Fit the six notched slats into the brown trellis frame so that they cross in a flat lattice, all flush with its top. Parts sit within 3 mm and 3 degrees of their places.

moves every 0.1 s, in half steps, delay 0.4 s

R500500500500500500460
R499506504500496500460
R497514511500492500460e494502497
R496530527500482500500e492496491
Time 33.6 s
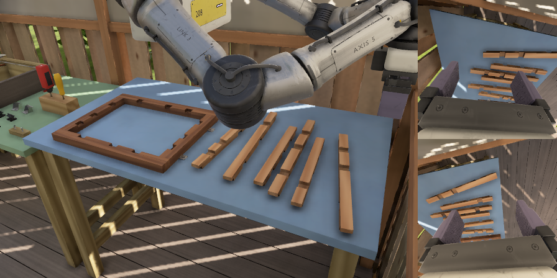C531 R584571391500600500453500412094e509556378 L629581479500600500453500412094e596565547

R494546542500470500460e489492489
R491564562500456500465e490488487
R490578578500446500500e496502499
R487586589501440501500e503524514
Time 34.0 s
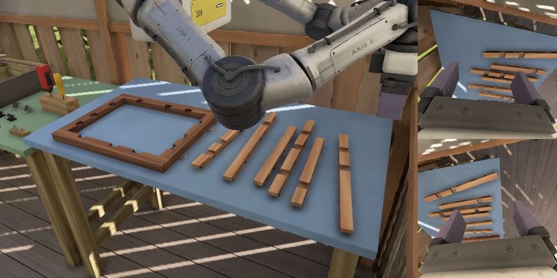C531 R583574394500600500460500409077e508556377 L629581479500600500453500412094e596565547

R487586595503436500500
R487586598501434499500
R484590597500436500500
R484592600500436500500
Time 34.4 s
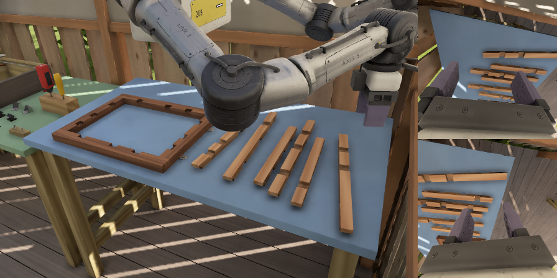C531 R581590409500600500496500400054e507557377 L629581479500600500453500412094e596565547

R484590600500436500500
R485586596500436500500
R487584592500438500500
R487578583501444499500e514540551
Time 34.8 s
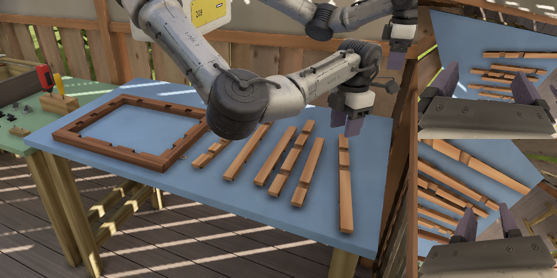C531 R578609431500600500543500410042e510566385 L629581479500600500453500412094e596565547

R490566572501454499500
R491550551500466500500
R496532530500478500500
R497518514500490500500
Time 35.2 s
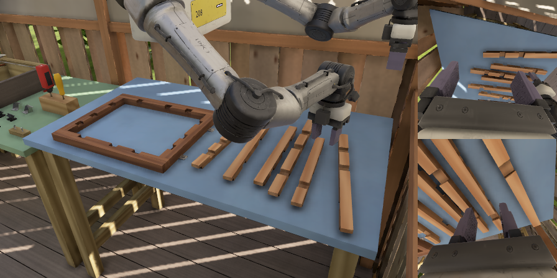C531 R575627451500600500579500438042e514574396 L629581479500600500453500412094e596565547

hold
hold
hold
hold
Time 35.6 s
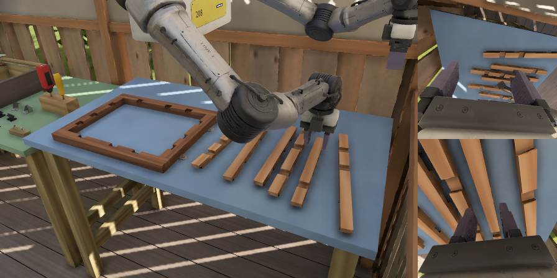C531 R573635458500600500589500454042e516577402 L629581479500600500453500412094e596566547

R499500501
R489506508
R476512515
R457518528
R447522535
R452528531501498501500
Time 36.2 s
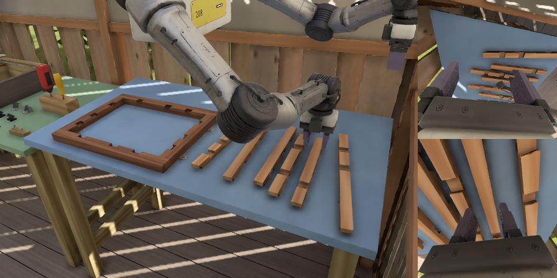C531 R573636459500600500589500453042e515578402 L629581479500600500453500412094e596566547

R466534522
R484536513500500500500
R497538506
R501534501
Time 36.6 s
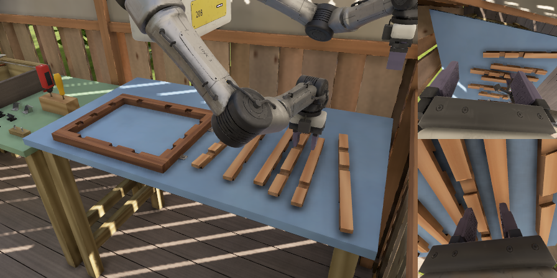C531 R564640465500600500589500454042e511582403 L629581479500600500453500412094e596566547

R500528500500500500460
R500518500500500500460
R500512500500500500460
R501506499501500499464
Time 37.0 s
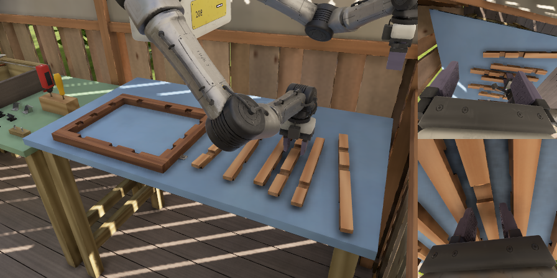C531 R561648467499600500589501454042e509585406 L629581479500600500453500412094e596566547

hold
R501502499500500500500
hold
hold
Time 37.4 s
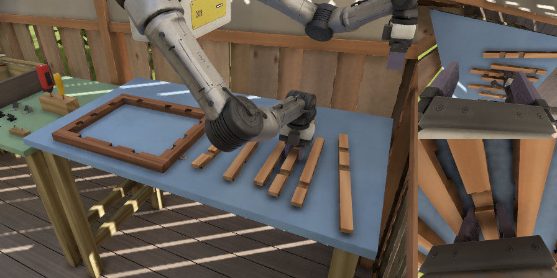C531 R561651467499600500589501454028e509586407 L629581479500600500453500412094e596566547

R499490499
R499474499
R500452497
R500440500
R500448500
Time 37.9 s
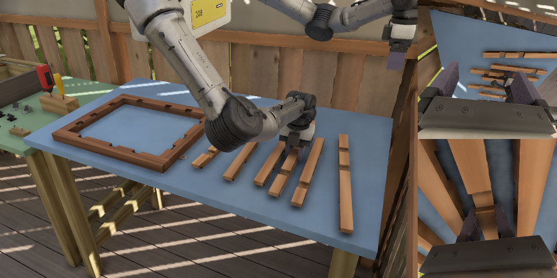C531 R561651467500600501589501454028e509586406 L629581479500600500453500412094e596566547

R500466500
R501482499
hold
hold
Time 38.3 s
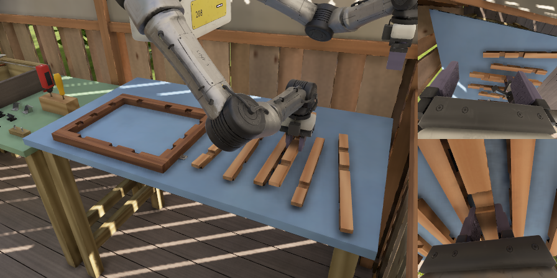C531 R561640467500600500589500454028e510583403 L629581479500600500453500412094e596566547

hold
R490500507500504500500
R477500514500508500500
R459500524500514500500
R442502535500520500500
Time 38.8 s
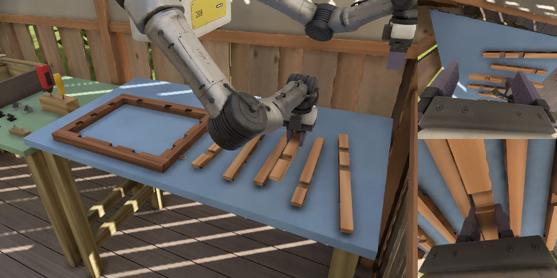C531 R561638467500600500589501454028e510582403 L629581479500600500453500412094e596566547

R421500550500528500500e469532517
R405500563500534500500
R394500569500536500500
R391502572501536501500
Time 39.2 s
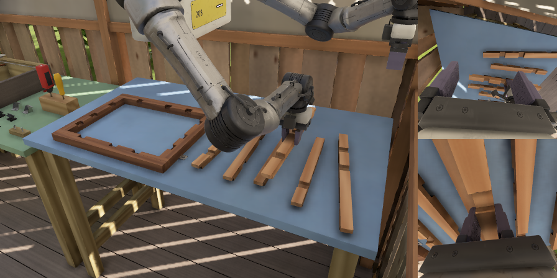C531 R555638470500600500585500447028e507586404 L629581479500600500453500412094e596566547

R394502569501536501500
R396502566500538500500
R396500566500538500500
R394500569500538500500e433538560
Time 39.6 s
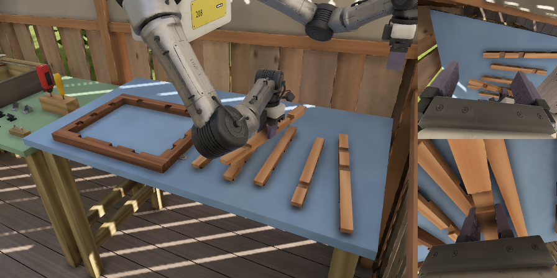C531 R534638484500600501569500427028e496596411 L629581479500600500453500412094e596566547

R394498569500538500500
R392496567500536500500
R391496566500536503500
R391498566500538503500e416518566
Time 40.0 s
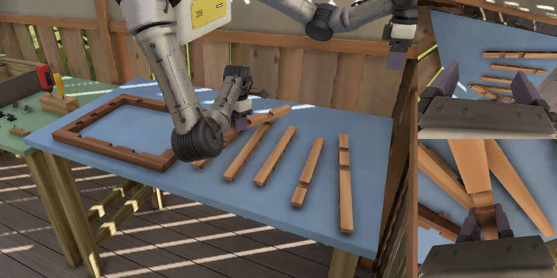C531 R512638498500600501546501411028e482606423 L629581479500600500453500412094e596565547

R392500567500538500500e415512565
R391500569500536500500e411504563
R388502569500536500500e409496562
R389502567500538500500e409490559
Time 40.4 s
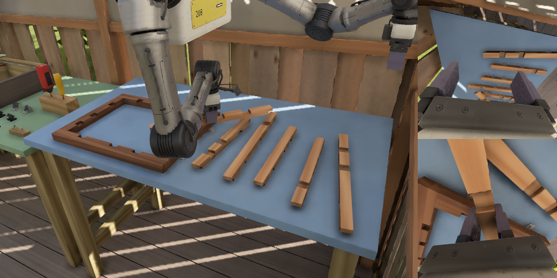C531 R488637512500600501519501402028e464611438 L629581479500600500453500412094e596565547

R389500567501538501500e411484557
R392498567501536501500e415478556
R399498563500534500500e422474552
R409498553500530500500e433474543
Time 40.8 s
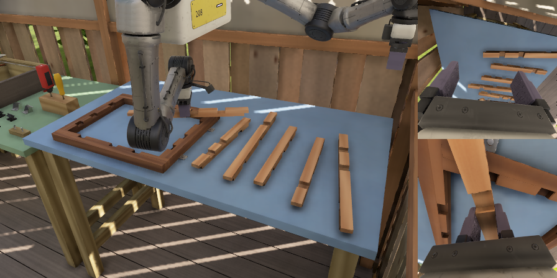C531 R465638527500600500490500400028e445611451 L629581479500600500453500412094e596565547

R428498541500524500500e450478532
R449498528500516500500
R473498515501510501500
R489500506
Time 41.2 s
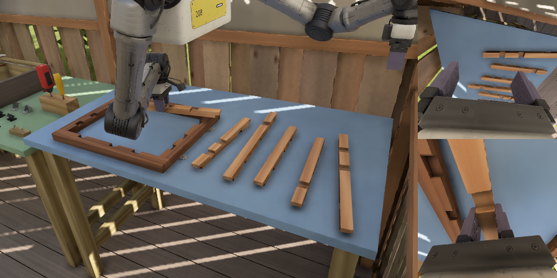C531 R442638540500600500464500407028e428606462 L629581479500600500453500412094e596565547

hold
R500500500
hold
hold
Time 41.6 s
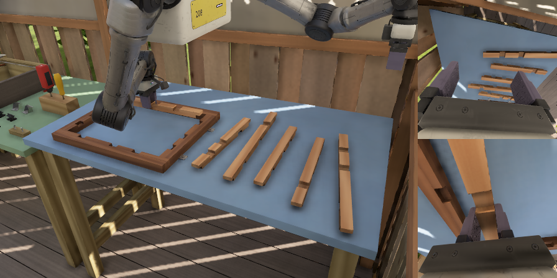C531 R433637546500600500454500411028e423603466 L629581479500600500453500412094e596565547

R501510501500502497500
R503520503
R501526501
R500528500
R499526499
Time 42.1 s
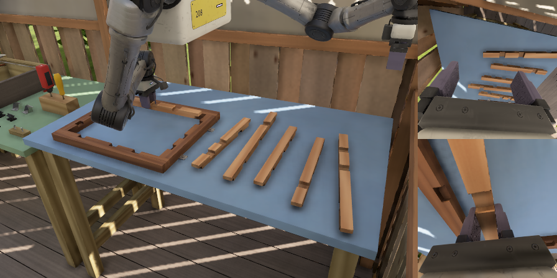C531 R433638546500600500454500411028e423603466 L629581479500600500453500412094e596565547

R500520500
R500516500
R501514501
R500514500
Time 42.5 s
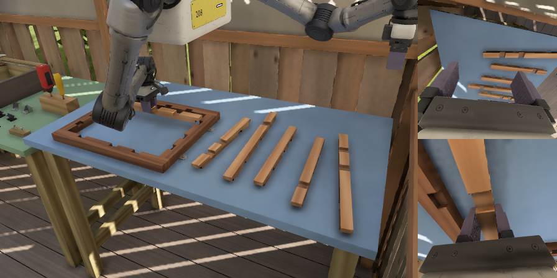C531 R433644546501600500453501412028e424603465 L629581479500600500453500412094e596565547

R500514500e510504499
R500514500
R501512499
hold
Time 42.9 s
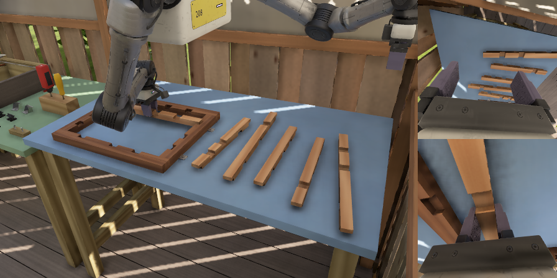C531 R433648546501600500453501412028e424604465 L629581479500600500453500412094e596565547

hold
hold
R500506500500500500516
hold
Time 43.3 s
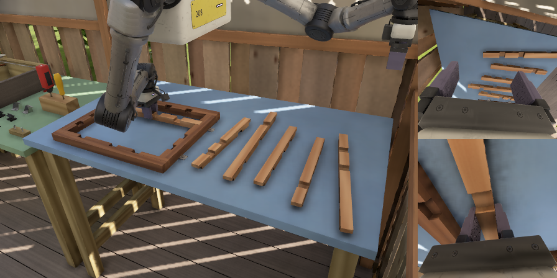C531 R433650546501600500453501412028e425604465 L629581479500600500453500412094e596565547

hold
hold
hold
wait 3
R500490500
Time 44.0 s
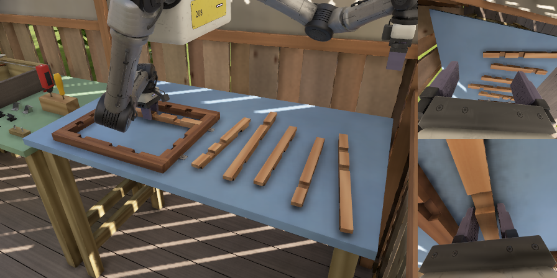C531 R433650546501600500453501412044e425604465 L629581479500600500453500412094e596565547

R500480500
R500464500
R504452496500498500500
R517448489500488500500e509504494
R533456479499478499500e526512489
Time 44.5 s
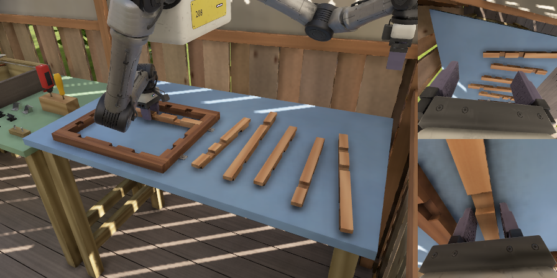C531 R433649546501600500453501412044e425604465 L629581479500600500453500412094e596565547

R554472464499466499500e545520475
R568488449500456500500e562526458
R587498437499444501500e584530445
R599500430499436501500e601528440
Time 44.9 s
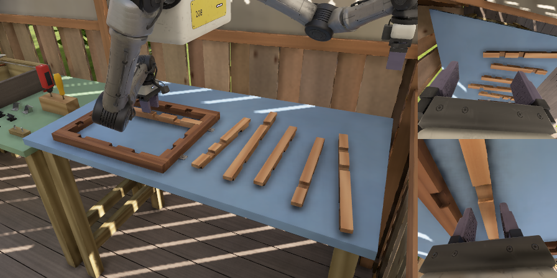C531 R435639545501600501459501409044e426605464 L629581479500600500453500412094e596565547

R605500430500432500500e611522436
R604502431500432500500e614512433
R604500431500432500500e615500431
R604498431499432501500e616488427
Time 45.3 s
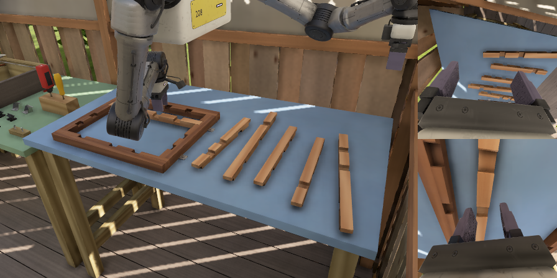C531 R451636533501600501493501400044e443611453 L629581479500600500453500412094e596565547

R604498428497434500500e614478424
R599498430499438499500e606470423
R584498440500446500500
R565500452500456500500
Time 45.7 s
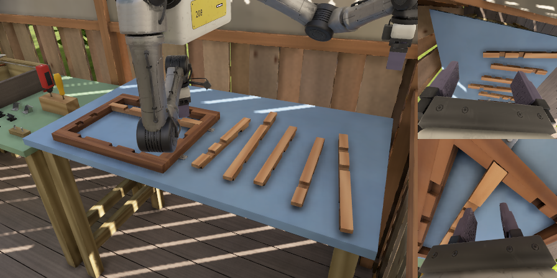C531 R473636519500600501543501410044e468611438 L629581479500600500453500412094e596565547

R544502468500470500500
R526502480500482500500
R511500492
hold
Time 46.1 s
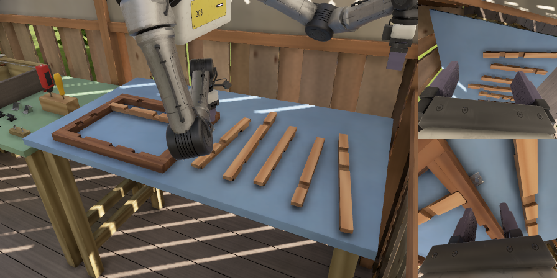C531 R493636505500600501577500436044e487604423 L629581479500600500453500412094e596565547

hold
hold
R507506493
R517512486
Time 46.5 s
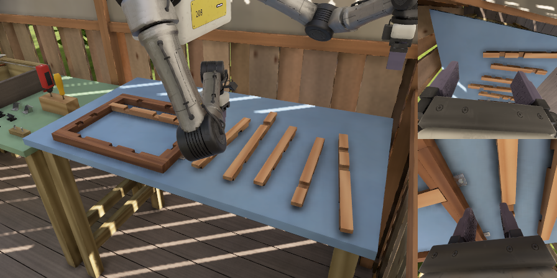C531 R498636501500600501584501446044e490602420 L629581479500600500453500412094e596565547

R531518478
R540524475
R535528476
R526530483
R513534493
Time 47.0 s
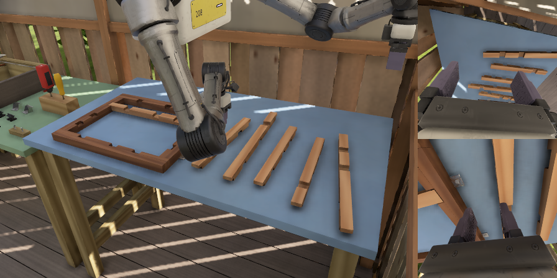C531 R500638499500600501584501445044e491601418 L629581479500600500453500412094e596565547

R504536499
R499532501
R499526501500500500460
R500518500500500500460
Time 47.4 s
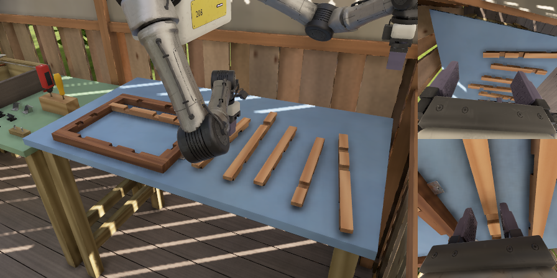C531 R507644495500600501584501445044e491600414 L629581479500600500453500412094e596565547

R501512501500500500460
R500506500
hold
R500500500500500500463
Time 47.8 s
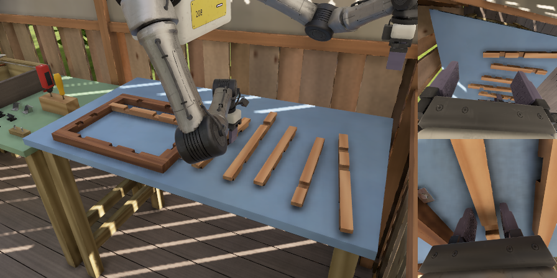C531 R507650495500600500584501445044e490600415 L629581479500600500453500412094e596565547

R500500500
hold
hold
hold
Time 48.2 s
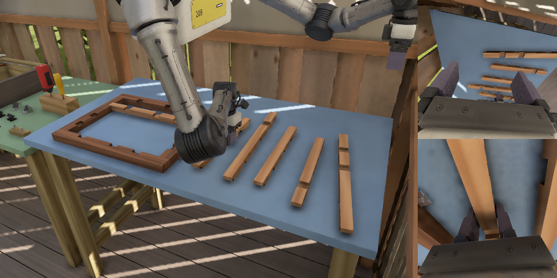C531 R507651495500600500584501445028e490600415 L629581479500600500453500412094e596565547

hold
R500488500e510496499
R500474500
R500454500
R499442501
R500448500
R500464500
